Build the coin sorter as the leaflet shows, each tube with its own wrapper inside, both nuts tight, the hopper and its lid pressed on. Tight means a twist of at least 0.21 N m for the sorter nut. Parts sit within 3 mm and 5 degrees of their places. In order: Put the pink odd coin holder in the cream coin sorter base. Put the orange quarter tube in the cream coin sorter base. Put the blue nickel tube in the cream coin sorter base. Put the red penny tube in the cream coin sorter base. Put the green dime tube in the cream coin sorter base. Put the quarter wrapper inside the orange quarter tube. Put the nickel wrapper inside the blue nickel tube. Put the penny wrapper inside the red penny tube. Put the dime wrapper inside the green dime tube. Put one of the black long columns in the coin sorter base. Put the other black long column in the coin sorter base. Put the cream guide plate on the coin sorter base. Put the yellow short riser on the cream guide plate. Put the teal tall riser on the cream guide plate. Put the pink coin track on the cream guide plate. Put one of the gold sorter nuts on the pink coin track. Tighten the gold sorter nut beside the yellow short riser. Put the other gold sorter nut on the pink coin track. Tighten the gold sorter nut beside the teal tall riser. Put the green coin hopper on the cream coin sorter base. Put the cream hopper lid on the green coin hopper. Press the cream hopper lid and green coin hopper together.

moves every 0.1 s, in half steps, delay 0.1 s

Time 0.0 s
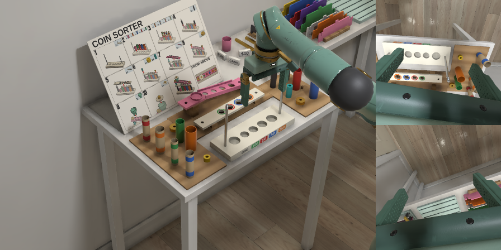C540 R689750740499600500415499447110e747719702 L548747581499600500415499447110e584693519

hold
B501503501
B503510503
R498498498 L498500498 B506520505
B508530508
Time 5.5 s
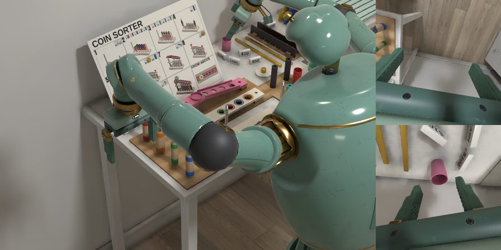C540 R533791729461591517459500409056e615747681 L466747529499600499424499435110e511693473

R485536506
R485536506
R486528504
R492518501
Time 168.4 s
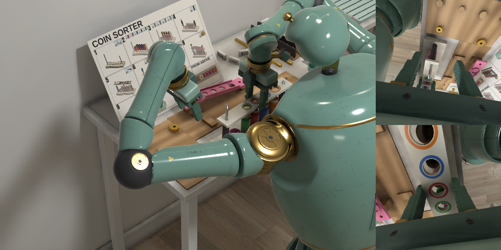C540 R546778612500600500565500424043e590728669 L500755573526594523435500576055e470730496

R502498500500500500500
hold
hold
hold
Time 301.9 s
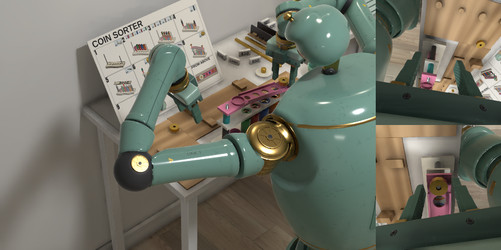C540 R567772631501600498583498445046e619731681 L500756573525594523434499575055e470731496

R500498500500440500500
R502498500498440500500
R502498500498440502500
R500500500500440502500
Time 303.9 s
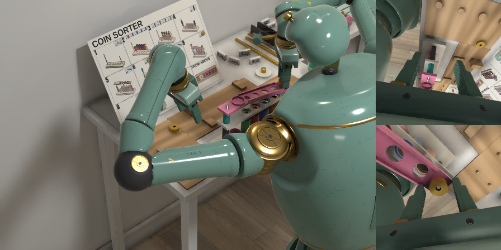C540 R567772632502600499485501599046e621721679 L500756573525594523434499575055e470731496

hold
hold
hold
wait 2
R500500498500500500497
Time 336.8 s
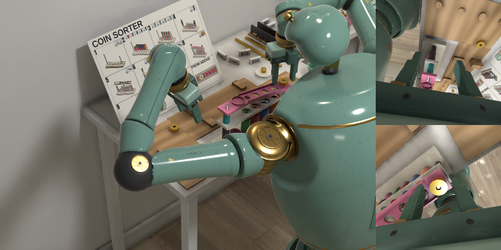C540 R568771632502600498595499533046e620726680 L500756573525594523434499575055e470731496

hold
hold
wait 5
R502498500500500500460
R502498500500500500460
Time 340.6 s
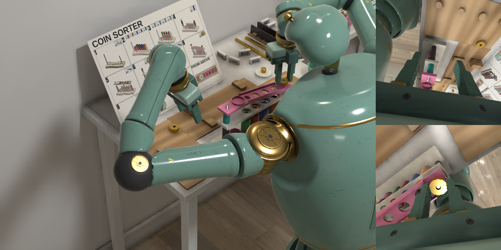C540 R568771631501600498594499533027e620726680 L500756573525594523434499575055e470731496

hold
R500498500500504500500
R500498500500512500500
R500498500500520500500
R500498498500522500500
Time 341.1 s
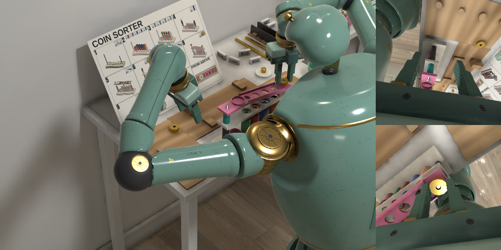C540 R568771631501600498595499531027e620726680 L500756573525594523434499575055e470731496

R502498498500522500500
R502498498500522500500
R500498498500494500500
hold
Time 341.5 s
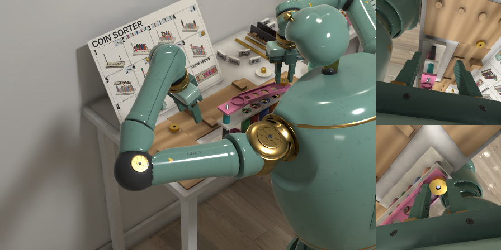C540 R568771631501600498598499518027e620727681 L500756573525594523434499575055e470731496

hold
hold
R500498500500496500500
R500498500500496500519
hold
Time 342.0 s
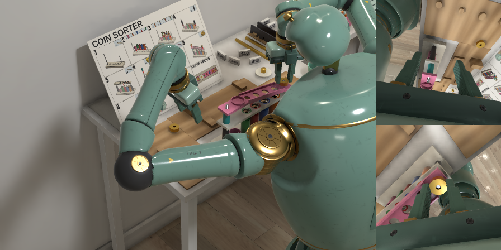C540 R568771631502600498597499522027e620727680 L500756573525594523434499575055e470731496

hold
hold
hold
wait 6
R502490500
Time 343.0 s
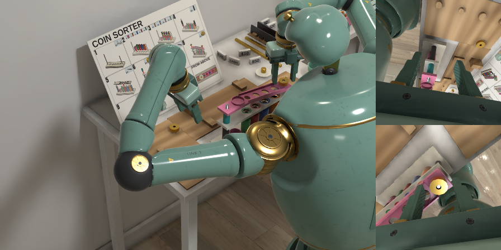C540 R568771631502600498597499524046e620726680 L500756573525594523434499575055e470731496

R504480502500502500500
R509476511500508500500
R515478524500516500529
R524488536500524500500
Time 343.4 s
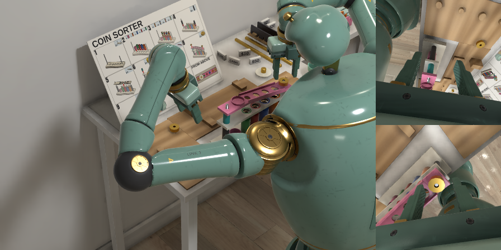C540 R569767633501600498598499520046e622725680 L500756573525594523434499575055e470731496

R529500543502528500500
R531506545502530500500
R531506547502532500500
R533506547500532500500
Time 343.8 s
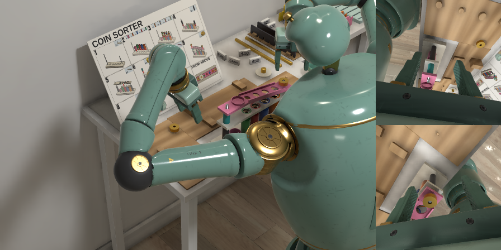C540 R575767643501600498600499498075e633726681 L500756573525594523434499575055e470731496

R534506549500532500500
R532506549502532500500
R531506547502530500500
R531506547502530500500
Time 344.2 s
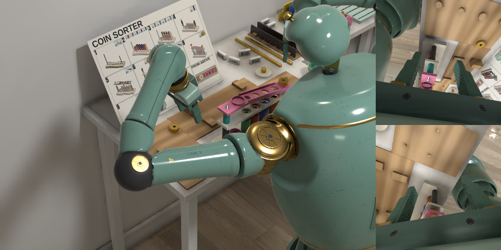C540 R582769653500600498596499474075e646728681 L500756573525594523434499575055e470731496

R531506547502532498500
R531504547502532498500
R531504547502532500500
R532504549502532500500
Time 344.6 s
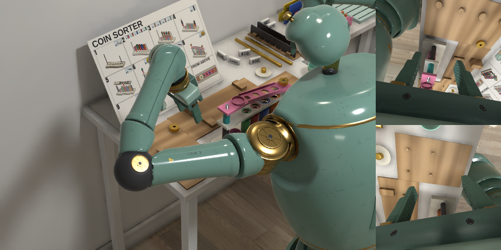C540 R588770662501600498589499454075e657731679 L500756573525594523434499575055e470731496

R533506547502530500500
R531512545502528500500
R527520543500526500500
R525536541500520500500
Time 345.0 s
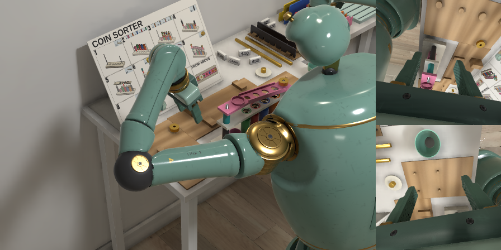C540 R596773674500600499574500433075e665733676 L500756573525594523434499575055e470731496

R527552539502512500500
R524558536502510500500
R522554532502508500500
R517540522500506500500
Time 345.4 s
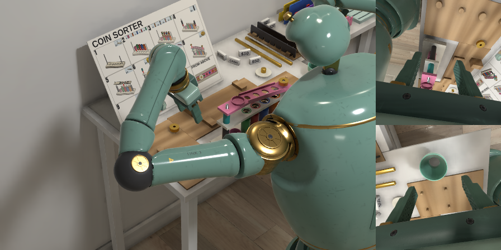C540 R601784682500600499567499426075e671738673 L500756573525594523434499575055e470731496

R512524515500504500500
R505510507
hold
R500500498
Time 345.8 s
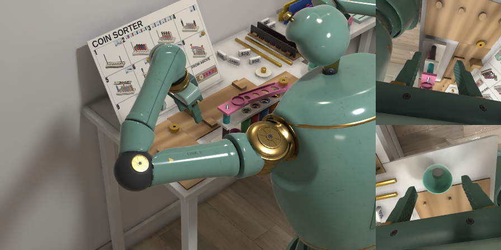C540 R603789685500600499565499424075e674740672 L500756573525594523434499575055e470731496

hold
hold
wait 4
L497506508498496502497
L494514521496492502500
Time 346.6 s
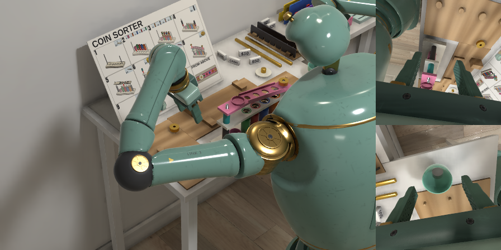C540 R603789685500600499565499424075e674740672 L500756573525594523434499575055e470731496

L488524538493488505497
L484534550491482507500
L480540557489478507497
L480540559489476509500
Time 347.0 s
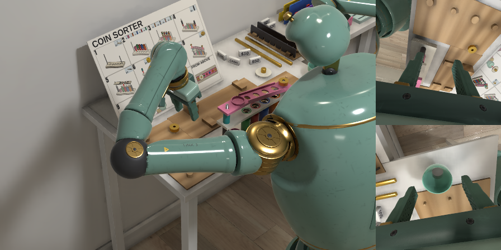C540 R603789685500600499565499424075e674740672 L497763582519596519426501567046e467730504

R500498498 L481542561489476509500
L481544561489476509500
L479544561489476509500
L479542561489476509500
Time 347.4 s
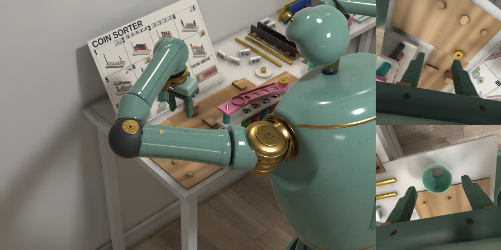C540 R603789685500600499565499424075e673740672 L493771594511599513417502555046e465729520

L479542561489478509503
L481544561491478509500
L484550554491482509500
L487556546493486507497
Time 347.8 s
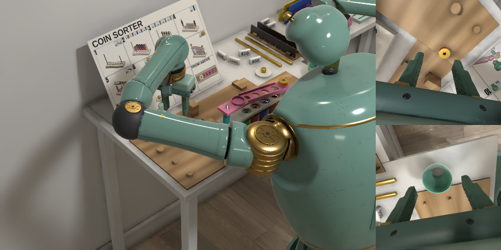C540 R603789685500600499565499424075e673740672 L489782609502600504408500538049e465730536

L492562533496492504500
L494564521498496502500
L497550510
L500530502
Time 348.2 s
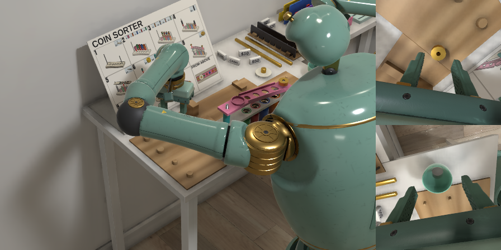C540 R603789685500600499565499424075e673740672 L487796615500600500406500534046e466736546

L500514500
L500504500500500500503
hold
L500498498500500500497
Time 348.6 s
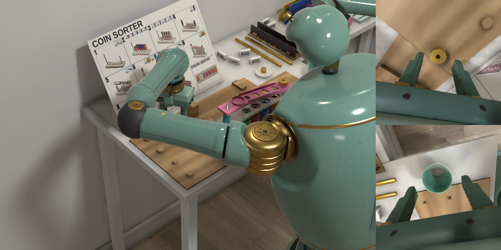C540 R603789685500600499565499424075e674740672 L487799616500600500406500533049e466738547

hold
hold
hold
L502502500
L502506500
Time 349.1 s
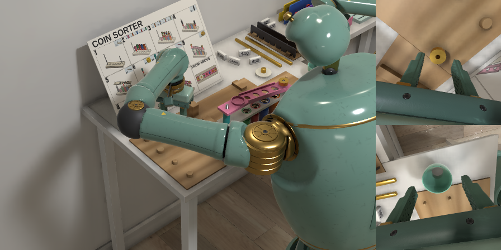C540 R603789685500600499565499424075e674740672 L487799616500600500406500533046e466738547

L502512500500498500500
L502516500500498500503
L500518500
L500518500502498502496
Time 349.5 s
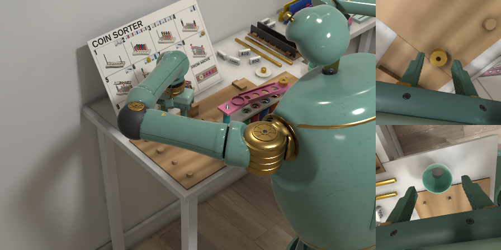C540 R603789685500600499565499424075e674740672 L487801616500600500405500533049e466740547

L502514498
L502508498
L500504500
hold
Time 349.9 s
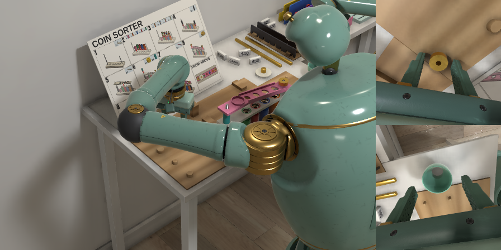C540 R603789685500600499565499424075e674740672 L487805616499600501405499532045e466742547

hold
L502498500500500500496
hold
L500498498500500500496
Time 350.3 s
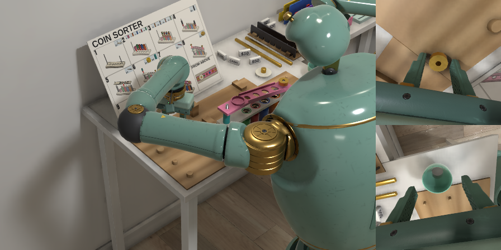C540 R603789685500600499565499424075e674740672 L487805616499600501405499532041e466742547

hold
L500498500500500500496
hold
L502500500500500500496
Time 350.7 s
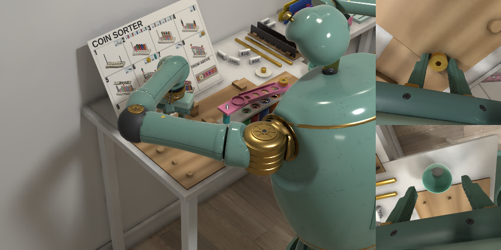C540 R603789685500600499565499424075e674740672 L487805616499600501405499532033e466742547

hold
L500500498500500500496
hold
L500500498500500500496
hold
L502500498500500500505
hold
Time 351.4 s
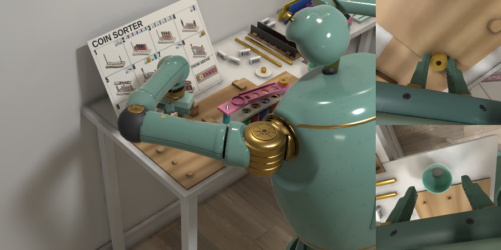C540 R603789685500600499565499424075e674740672 L487805616499600501405499532028e466742547

L500500500
hold
L500498500
L500490498
L500478498
L502462498
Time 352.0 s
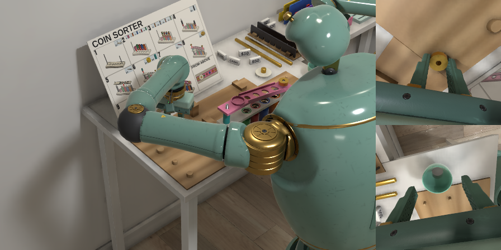C540 R603789685500600499565499424075e673740672 L487805616499600500405499532028e466741547

L504448498
L511440495
L519440490
L524442485
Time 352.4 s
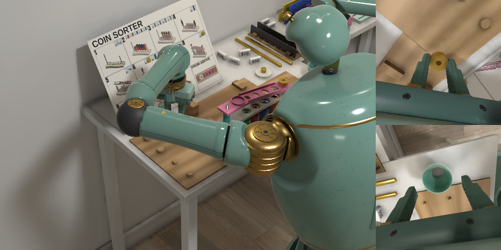C540 R603789685500600499565499424075e674740672 L488794615499600501405499532028e466735546

L526446483
L530446482
L532446480
L532446480
